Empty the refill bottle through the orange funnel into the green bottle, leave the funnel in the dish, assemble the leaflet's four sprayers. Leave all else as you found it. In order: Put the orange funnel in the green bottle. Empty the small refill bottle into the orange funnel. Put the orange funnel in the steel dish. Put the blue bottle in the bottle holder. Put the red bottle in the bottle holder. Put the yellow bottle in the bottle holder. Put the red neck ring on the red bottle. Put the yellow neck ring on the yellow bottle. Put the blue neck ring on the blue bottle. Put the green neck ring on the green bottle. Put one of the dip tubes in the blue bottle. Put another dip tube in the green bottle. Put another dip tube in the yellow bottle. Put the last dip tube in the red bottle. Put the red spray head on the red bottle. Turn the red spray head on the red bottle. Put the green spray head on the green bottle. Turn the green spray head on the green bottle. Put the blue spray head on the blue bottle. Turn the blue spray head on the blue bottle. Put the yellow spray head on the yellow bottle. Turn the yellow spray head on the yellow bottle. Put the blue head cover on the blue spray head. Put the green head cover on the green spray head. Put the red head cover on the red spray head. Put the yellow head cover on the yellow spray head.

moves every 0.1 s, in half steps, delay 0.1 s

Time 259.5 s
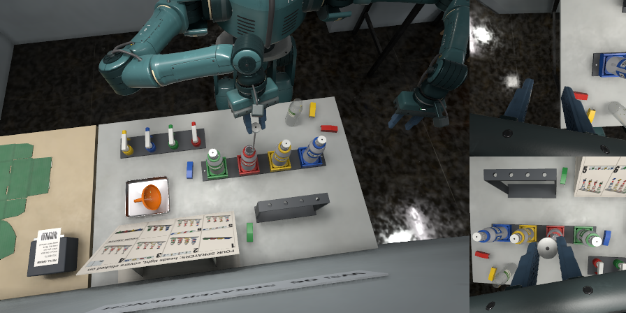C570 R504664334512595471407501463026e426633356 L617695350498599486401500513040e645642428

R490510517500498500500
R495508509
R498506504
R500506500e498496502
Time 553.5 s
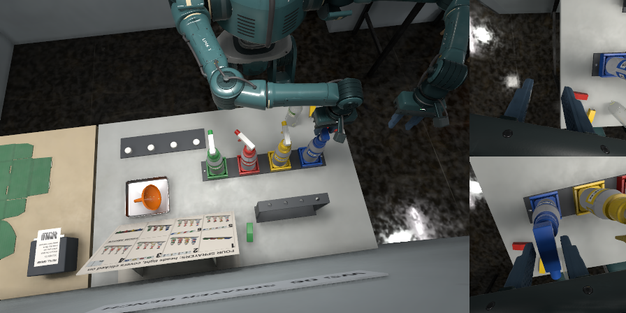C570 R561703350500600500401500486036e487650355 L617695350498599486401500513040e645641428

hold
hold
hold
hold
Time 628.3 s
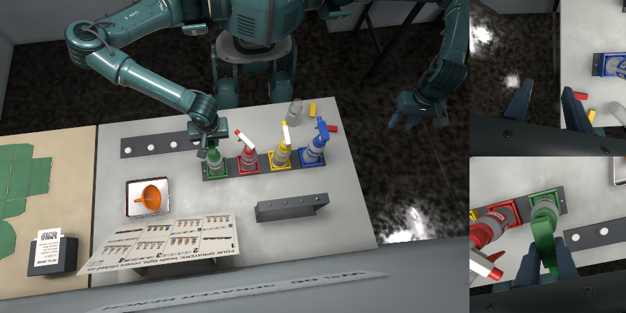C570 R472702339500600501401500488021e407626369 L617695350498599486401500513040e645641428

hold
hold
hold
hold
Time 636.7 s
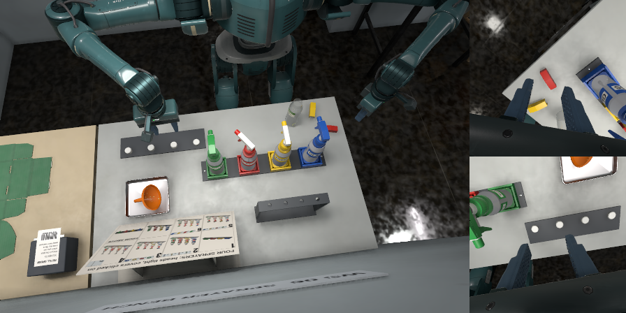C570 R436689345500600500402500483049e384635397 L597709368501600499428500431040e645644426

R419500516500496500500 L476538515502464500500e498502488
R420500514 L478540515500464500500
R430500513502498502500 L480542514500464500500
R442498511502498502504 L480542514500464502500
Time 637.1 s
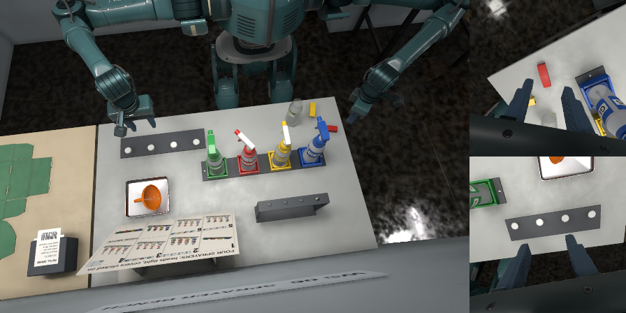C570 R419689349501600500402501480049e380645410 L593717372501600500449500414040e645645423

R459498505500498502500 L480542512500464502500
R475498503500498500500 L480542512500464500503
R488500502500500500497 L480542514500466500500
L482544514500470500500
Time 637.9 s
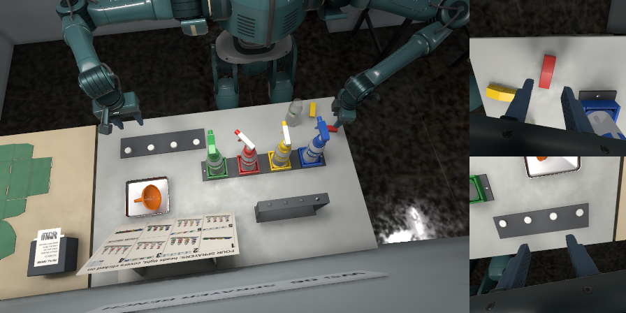C570 R411689350500600500402500479050e379649416 L585736376500600500490500401039e642652416

L500538502
L502532498
L502522498
L500512500
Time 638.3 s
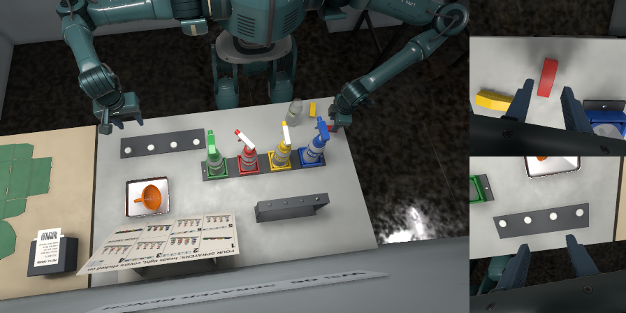C570 R412689350500600500402500479050e379649416 L585744376500600501491501400039e641655413

hold
L500502500
hold
hold
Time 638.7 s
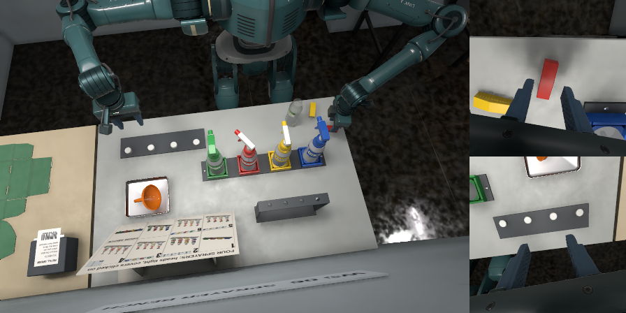C570 R411689350500600500402500479050e379649416 L585745376500600500491500400039e641655413

hold
hold
hold
hold
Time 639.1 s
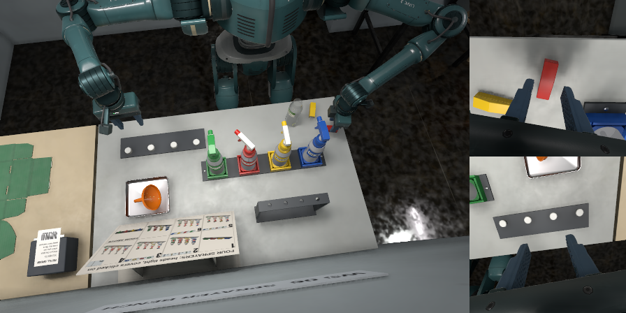C570 R411689350500600500402500479050e379649416 L585745376500600500491500400039e641655413

hold
hold
hold
hold
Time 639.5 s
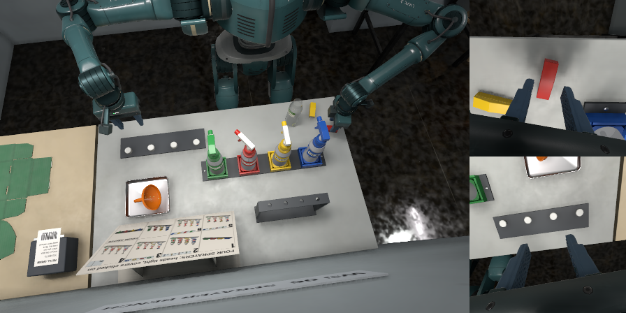C570 R411689350500600500402500479050e379649416 L585745376500600500491500400039e641655413

hold
hold
hold
hold
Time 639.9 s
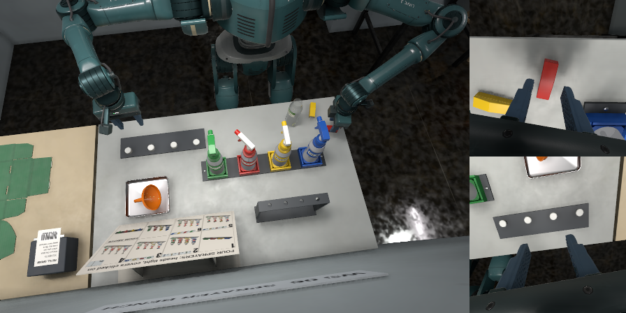C570 R411689350500600500402500479050e379649416 L585745376500600500491500400039e641655413

hold
hold
hold
hold
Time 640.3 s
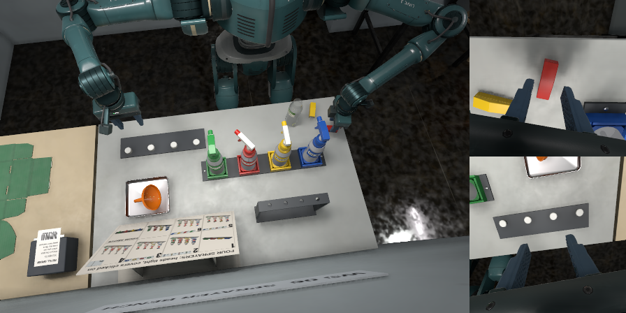C570 R411689350500600500402500479050e379649416 L585745376500600500491500400039e641655413

hold
L500502500
L498506500
L498510502
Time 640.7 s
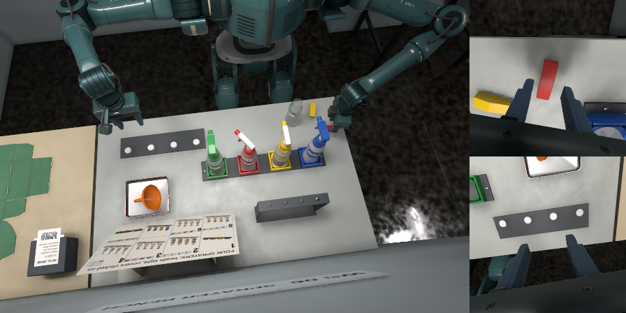C570 R411689350500600500402500479050e379649416 L585745376500600500491500400039e641655413

L498510502
L498510500
L498510500498498500503
L498510502
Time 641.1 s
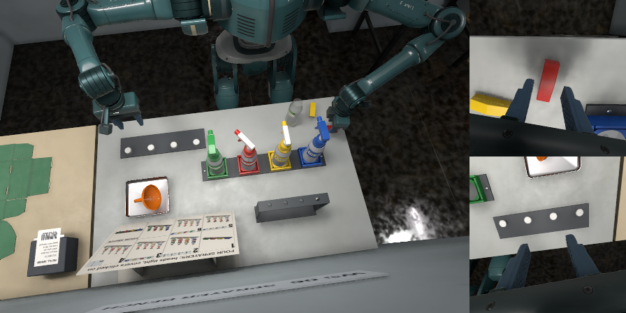C570 R411689350500600500402500479050e379649416 L585747376500600500492500400039e640656412

L498512502500500500496
L500512500
L500512500
L500510502
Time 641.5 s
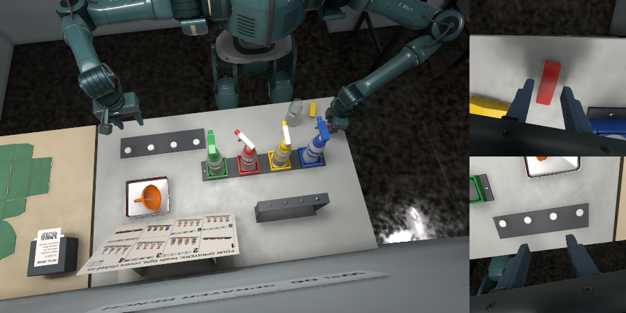C570 R411689350500600500402500479050e379649416 L584750376500600500492500400038e640658411

L500510500500500500497
L500510498500500500507
L500512498
L500512500e497500494
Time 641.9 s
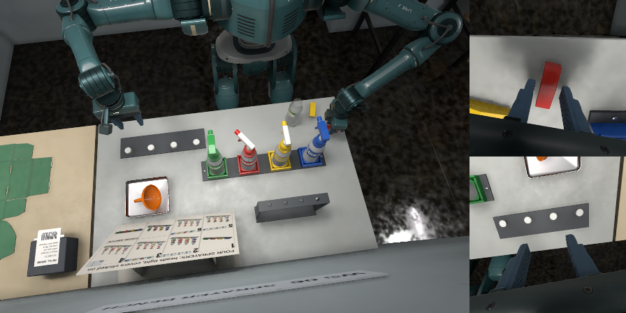C570 R411689350500600500402500479050e379649416 L584752376500600500492500400035e639659410

L500510500
R500500500 L500508500
L500508500500500500503
L500506500
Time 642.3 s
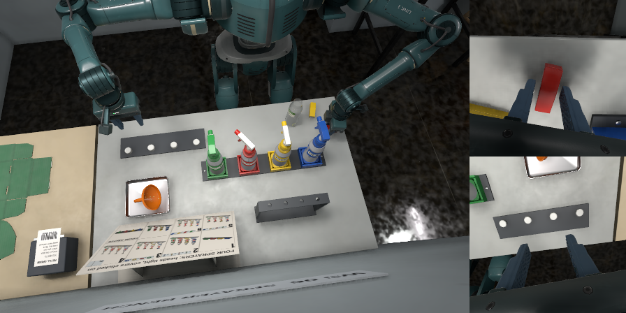C570 R412689350500600500402500479050e379648416 L584754376500600500492500400038e639659409

L500504500500500500496
hold
hold
hold
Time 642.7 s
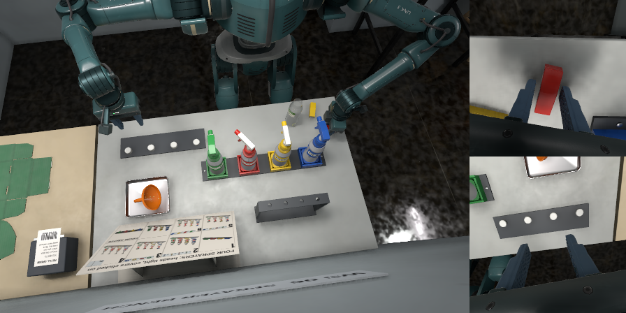C570 R412689350500600500402500479050e379648416 L584755376500600500492500400034e639660409

hold
hold
hold
L500500500500500500466
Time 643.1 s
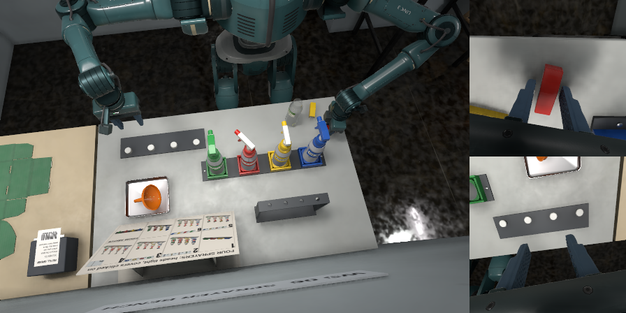C570 R412689350500600500402500479050e379648416 L584755376500600500492500400034e639660409

hold
hold
hold
hold
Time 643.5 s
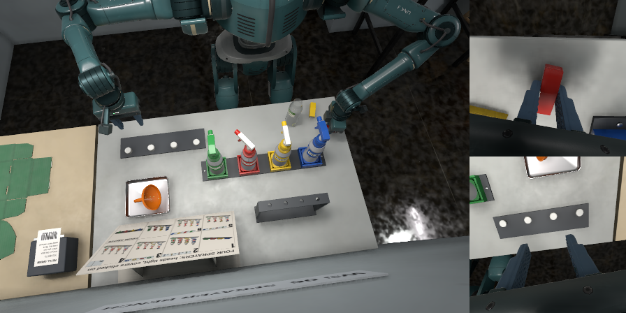C570 R412689350500600500402500479050e379648416 L584755376500600500492500400021e639660409

hold
hold
hold
hold
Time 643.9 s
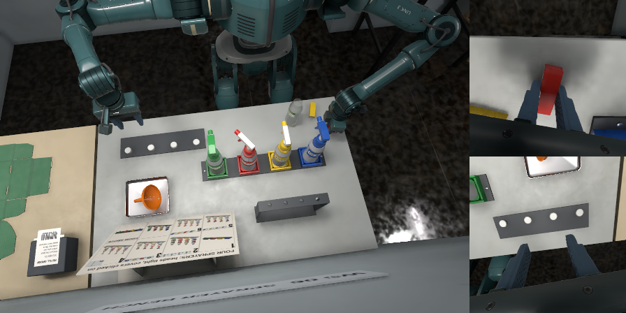C570 R412689350500600500402500479050e379648416 L584755376500600500492500400021e639660409

hold
hold
hold
hold
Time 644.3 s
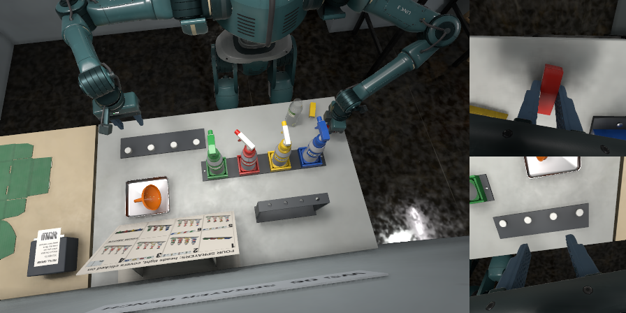C570 R412689350500600500402500479050e379648416 L584755376500600500492500400021e639660409

hold
hold
hold
hold
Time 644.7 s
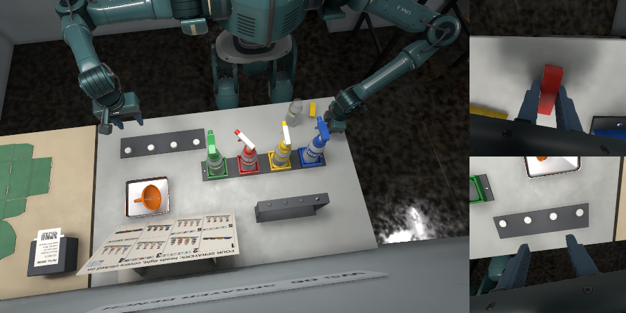C570 R412689350500600500402500479050e379648416 L584755376500600500492500400021e639660409

hold
hold
hold
hold
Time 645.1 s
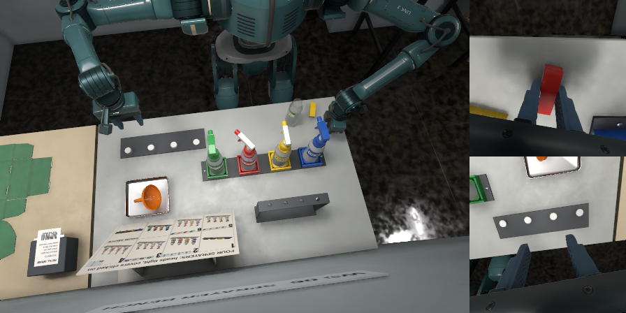C570 R412689350500600500402500479050e379648416 L584755376500600500492500400021e639660409

hold
hold
hold
hold
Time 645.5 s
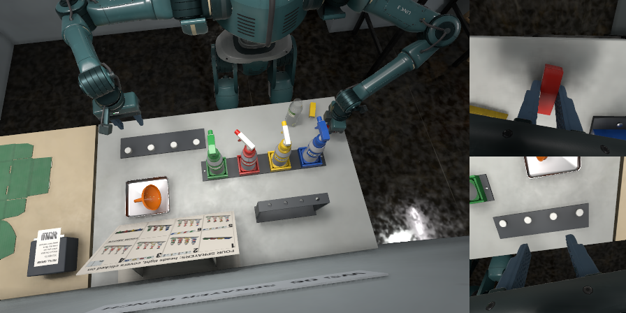C570 R412689350500600500402500479050e379648416 L584755376500600500492500400021e639660409

hold
hold
hold
hold
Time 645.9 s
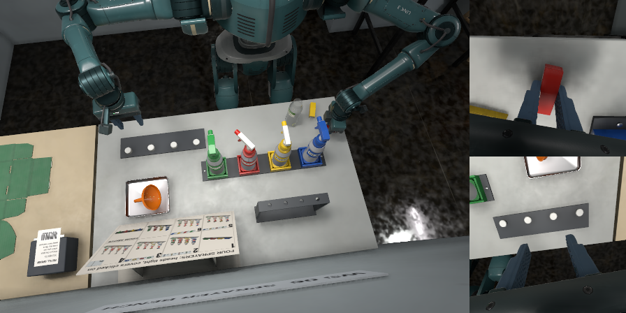C570 R412689350500600500402500479050e379648416 L584755376500600500492500400021e639660409

hold
hold
hold
hold
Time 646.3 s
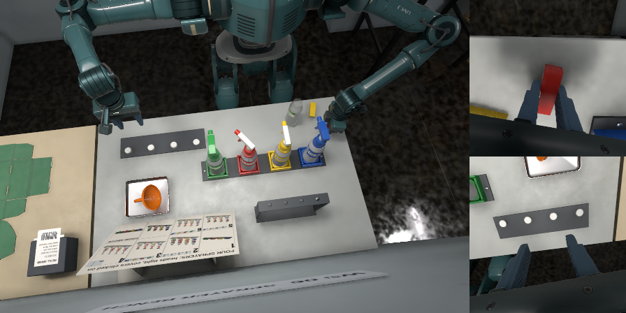C570 R412689350500600500402500479050e379648416 L584755376500600500492500400021e639660409

hold
hold
hold
hold
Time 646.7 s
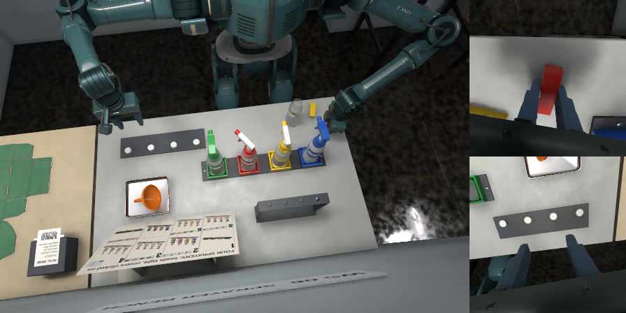C570 R412689350500600500402500479050e379648416 L584755376500600500492500400021e639660409

hold
hold
hold
hold
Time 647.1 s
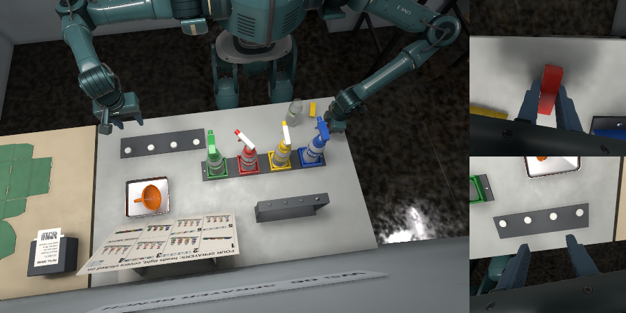C570 R412689350500600500402500479050e379648416 L584755376500600500492500400021e639660409

hold
hold
hold
hold
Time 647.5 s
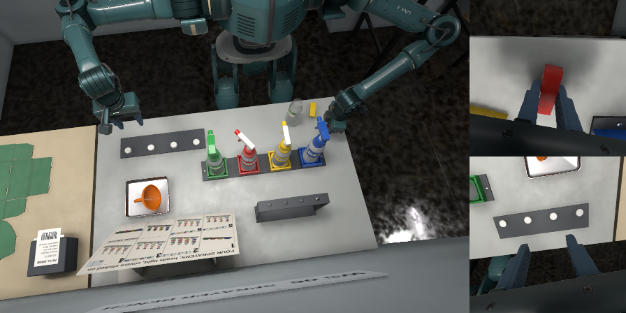C570 R412689350500600500402500479050e379648416 L584755376500600500492500400021e639660409

hold
hold
L500498500
L500494500
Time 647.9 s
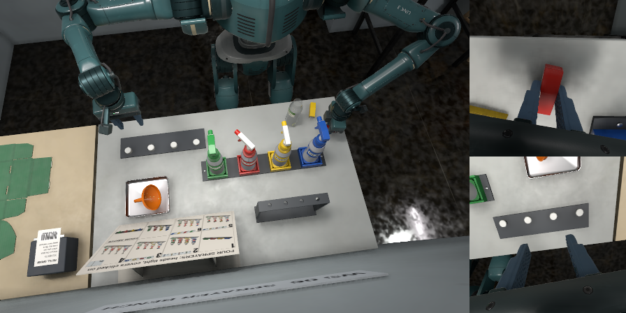C570 R412689350500600500402500479050e379648416 L584755376500600500492500400021e639660409

L500486500
L498476500
L498462500
L498450502
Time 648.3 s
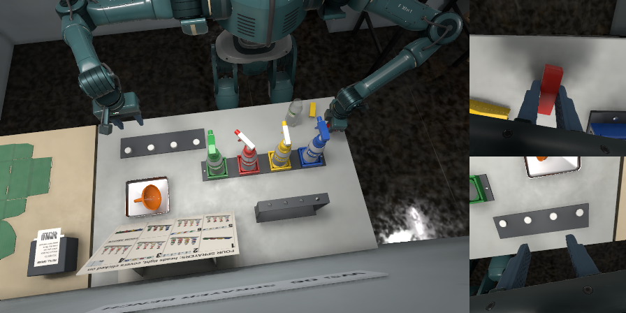C570 R412689350500600500402500479050e379648416 L584751376500600500492500400021e639658410

L496436501
L496426503e510468515
L496420503
L496420503
